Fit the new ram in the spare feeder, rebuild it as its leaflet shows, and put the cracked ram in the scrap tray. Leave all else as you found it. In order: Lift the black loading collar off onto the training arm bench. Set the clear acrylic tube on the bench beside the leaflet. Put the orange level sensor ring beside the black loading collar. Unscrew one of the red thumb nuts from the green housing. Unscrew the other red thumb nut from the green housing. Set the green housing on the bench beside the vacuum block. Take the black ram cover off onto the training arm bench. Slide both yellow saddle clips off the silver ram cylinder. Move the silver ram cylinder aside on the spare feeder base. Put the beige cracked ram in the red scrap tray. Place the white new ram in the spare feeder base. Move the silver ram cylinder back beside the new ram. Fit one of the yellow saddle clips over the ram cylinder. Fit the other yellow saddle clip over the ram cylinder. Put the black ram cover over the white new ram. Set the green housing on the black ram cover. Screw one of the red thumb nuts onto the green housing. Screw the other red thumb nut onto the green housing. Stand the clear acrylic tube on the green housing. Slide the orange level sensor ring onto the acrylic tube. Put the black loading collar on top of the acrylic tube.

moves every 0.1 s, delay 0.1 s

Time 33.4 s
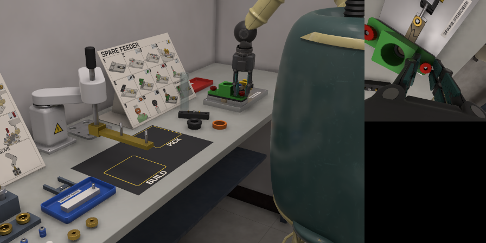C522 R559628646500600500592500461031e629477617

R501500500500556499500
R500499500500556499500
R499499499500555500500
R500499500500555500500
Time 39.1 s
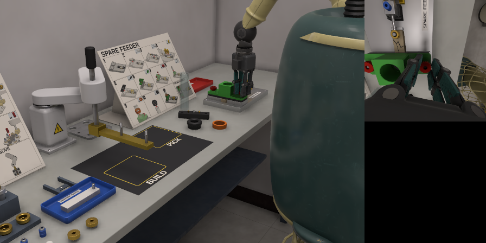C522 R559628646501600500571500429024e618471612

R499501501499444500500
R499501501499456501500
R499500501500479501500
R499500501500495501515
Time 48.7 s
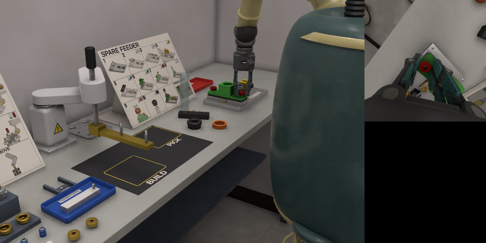C522 R559627646499600500402499519031e570465587

R500500499500555500500
R500500499500555499500
R500500500500555499500
R499500500500555500500
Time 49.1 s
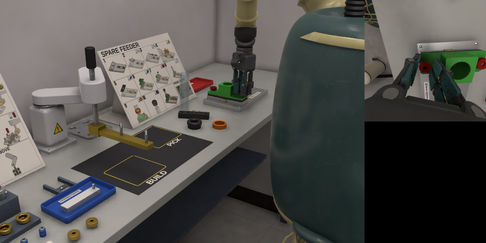C522 R559627646500600500449500586031e552470578

R500500501500555500500
R500500501500555500500
R500500500500554500500
R500499499500542500500
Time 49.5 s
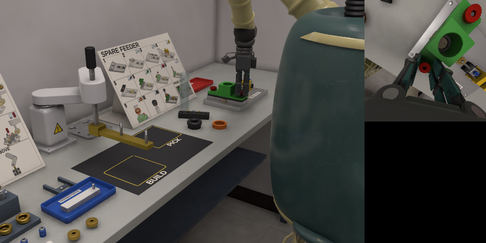C522 R559627646500600500529500596031e535480570

R500500499500520500500
R501500500500505500500
hold
hold
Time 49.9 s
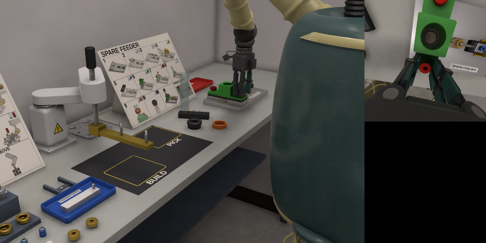C522 R559627646499600500563500577031e528485566

R499500499500500500484
hold
hold
hold
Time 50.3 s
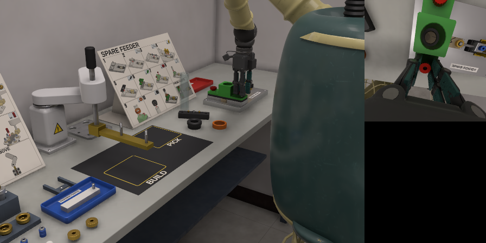C522 R559627646499600500563500577025e528485566

R500500500500487500500
R500500499500465500500e519485508
R501500499500450500500
R501500499500445500500
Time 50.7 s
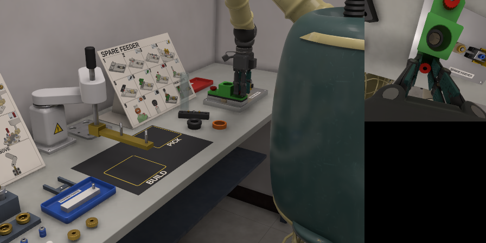C522 R559627646500600500543500590025e532482568

R501500500500444500500
R500500500500445501500
R500500500500445501500
R500500500499445501500
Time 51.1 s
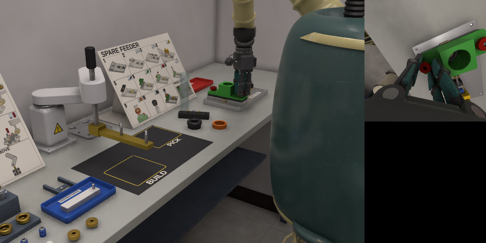C522 R559627646500600500462500593025e548472576

R500500501499445501500
R500500501500445501500
R500500501500445500500
R499500501500445500500
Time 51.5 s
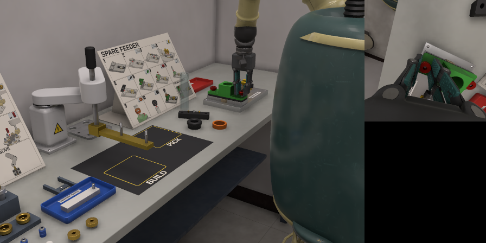C522 R559627646500600500406500534025e566466585

R499500501500445501500
R499500501500444501500
R499500501500444501500
R499500501499445501500
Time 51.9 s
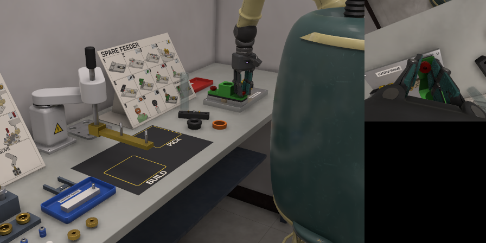C522 R559627646501600500412501453025e581464592

R499501501499445501500
R499501501500445501500
R499501501500445501500
R499501500499445501500
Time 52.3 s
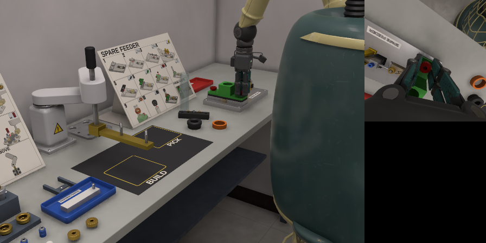C522 R559627646501600500475500403025e597465600

R499501500499445501500
R499501500500445501500
R499501500500445501500
R499501500500445500500
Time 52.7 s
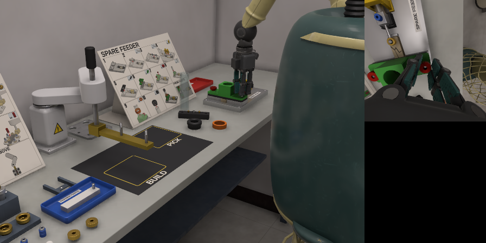C522 R559627646500600500555500417025e615469609

R499501500500445500500
R499501500500445500500
R499500500500457501500
R499500500500480501500
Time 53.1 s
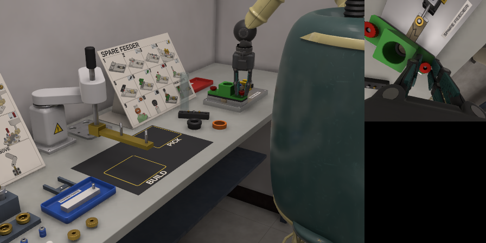C522 R559627646501600501599499485025e632478619

R499498499500495500500
R499494499
R500493500
hold
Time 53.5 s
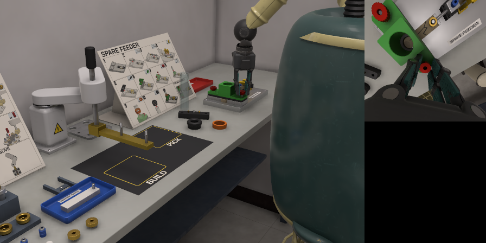C522 R559626646500600501600500505025e637481620

hold
R500500499
hold
hold
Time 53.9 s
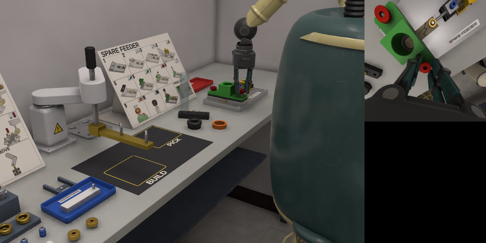C522 R559625646500600500600500504025e638480620

hold
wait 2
R501489499
R501479500500501500500
R501470501500503500500e507485482
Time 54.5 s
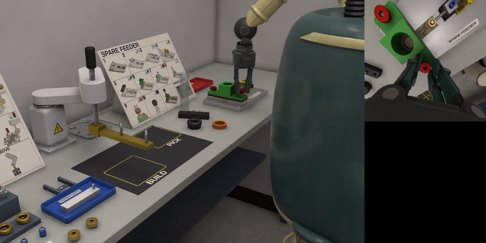C522 R559624646500600500600500504025e639480619

R501467502500504499500e485468468
R503473507500509499500e467462462
R509498517500522500500e463478480
R515523526500533500500e466498502
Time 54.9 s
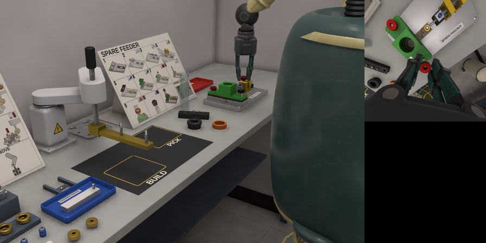C522 R560611648500600501600500496025e634468607

R517540530500534500500e466510516
R514543525500529500500e468515521
R507538513501518500500e472516520
R503531503501508500500e478514517
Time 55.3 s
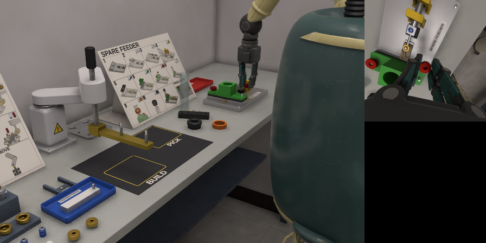C522 R566625659500600499587499451025e620471612

R501522498e485510512
R500514498e492506507
hold
hold
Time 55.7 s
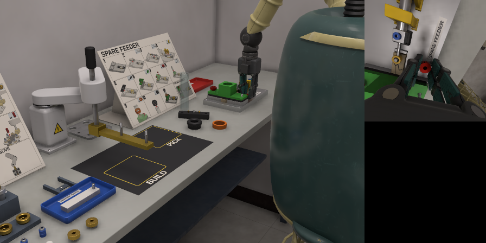C522 R567636660501600500583499445025e613476617

R500500499
hold
hold
R500501500
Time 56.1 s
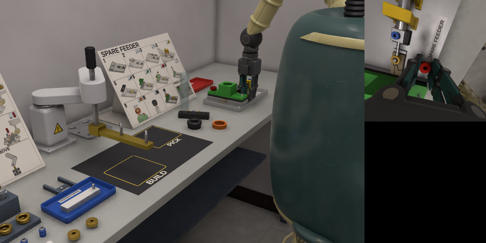C522 R567636660500600500583500445025e613476617

R500502499500500500515
R500502499500500500513
hold
hold
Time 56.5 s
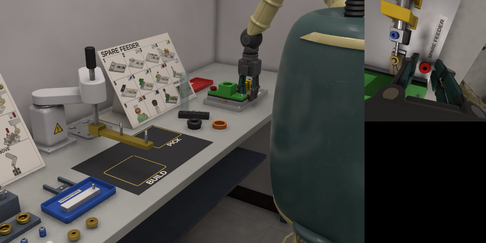C522 R567637660500600500583500445039e613476618

R499496500
R499486500
R499473500500504500500
R497459499500514500500
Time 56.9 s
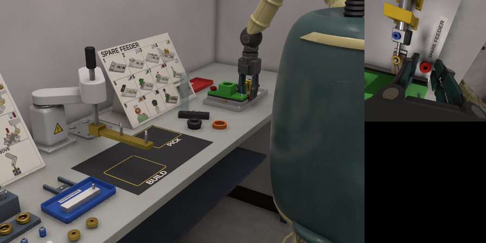C522 R567634660500600500583500445038e614475616

R494455499500526500500
R489468500500541499500
R485484501500552499497
R484495502500555499507
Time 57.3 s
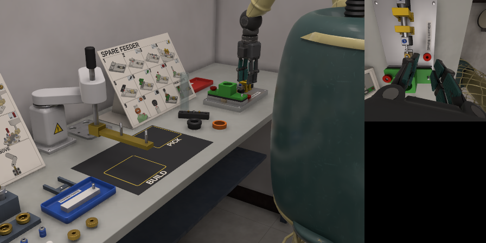C522 R565618660500600500557500418038e612465604

R485497502500555500500
R486498502500556500500
R485499501500556500500
R485500501500555500500e448505480
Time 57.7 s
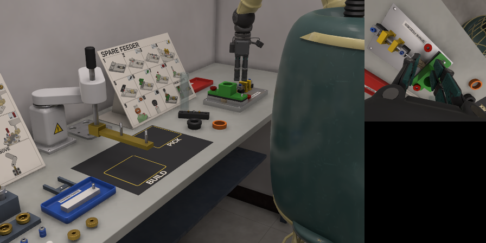C522 R558616661501600500476500403035e590463595

R485499502500555500500e447507479
R486498502501555500500e448510478
R485498502501555500500e449513478
R485499501500556500500e449517478
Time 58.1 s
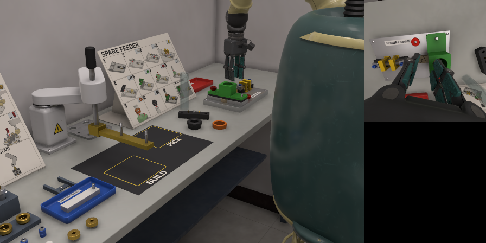C522 R551616662500600500412500453035e567466586

R485499502500556500500e449520478
R485499502500555500500e451523478
R486499502500555500500e453525478
R486499502500555500500e455528479
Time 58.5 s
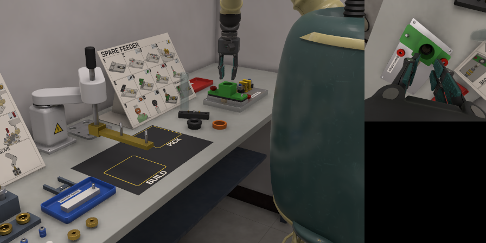C522 R545616663500600500406500535035e545475576

R486499502500555500500e458529480
R486499501500555500500e461529481
R486498501500555500500e465530482
R486498502501554500500e469530483
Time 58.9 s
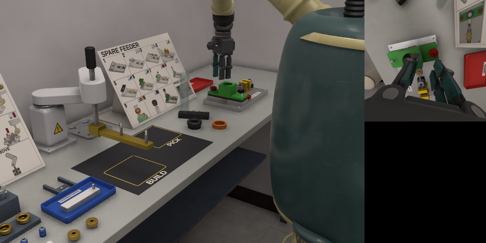C522 R539615664500600500463500593035e526487567

R487503501501552500500e476526489
R488517501500547500500e493511505
R490530501500539500500e502505515
R495531501500523500500
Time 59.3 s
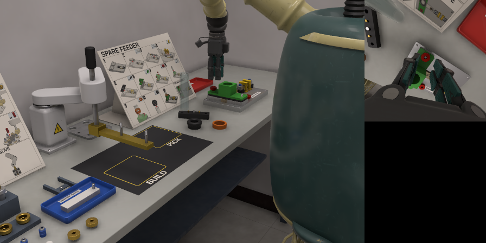C522 R533618664500600500538500592035e517497563

R498524499500508500500
R499511498
hold
hold
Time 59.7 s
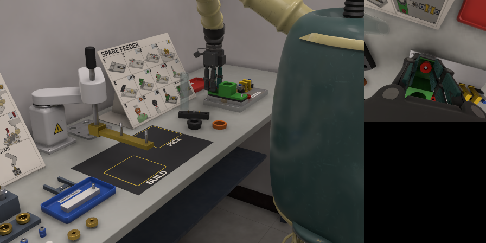C522 R531628664500600500557500582035e516500567

hold
hold
hold
R500500500
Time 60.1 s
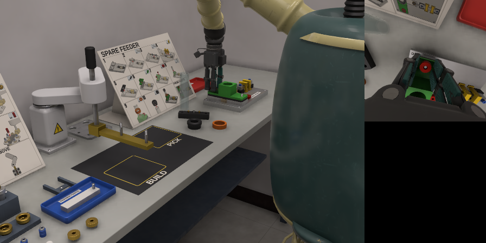C522 R532628664500600500556500583035e516500568

R500501500500500500480
hold
hold
hold
hold
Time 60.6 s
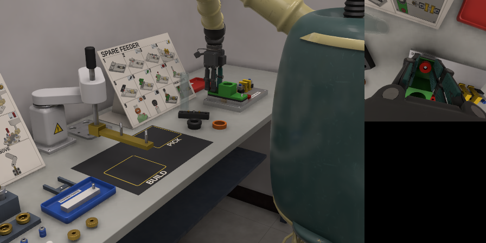C522 R532628664500600500556500583034e516500568

hold
R500500500500497500500
R500500500500479500500
R500500500500459500500
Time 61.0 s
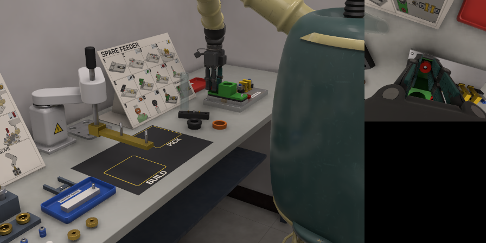C522 R532628664500600500555500584025e517500568

R500500500500450501500e523478514
R500500500500448501500
R499500500500448501500
R500500500500449500500
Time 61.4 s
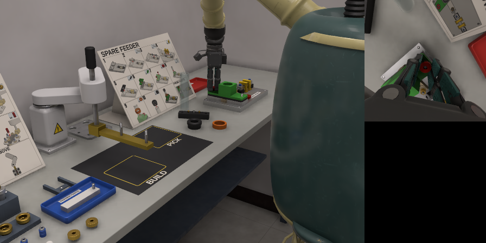C522 R532628664500600500480500598025e529489576

R500500500499449500500
R500500500499449501500
R500500500499449501500
R500500499499449500500
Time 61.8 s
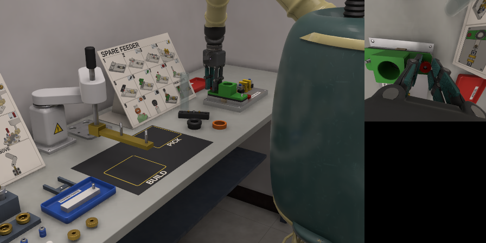C522 R532628664500600500423500564025e539483582

R500501499499448500500
R500501499499448500500e534490522
R500501499499449500500
R500500499499449500500
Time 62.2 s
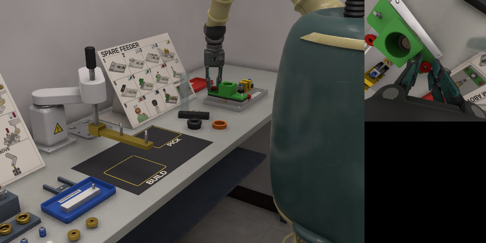C522 R532628664500600500400500491025e554477591

R500500499499449500500
R500500500499449500500
R500500500499449500500
R500500500499449501500
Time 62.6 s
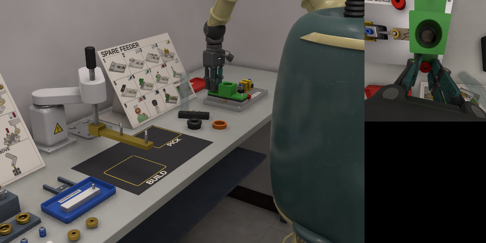C522 R531628664501600500435501424025e568475601

R500500500499449501500
R500500500499449501500
R499500500499449501500e534507522
R499501500499449500500
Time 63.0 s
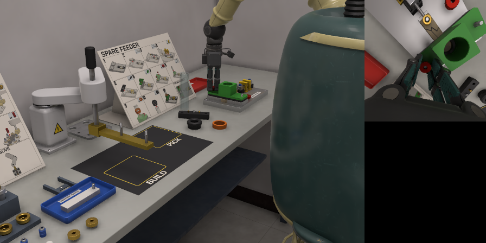C522 R531628664501600501507500400025e583476610

R499501500499449500500
R500501500499449501500
R500501500499449501500
R500501501499449500500
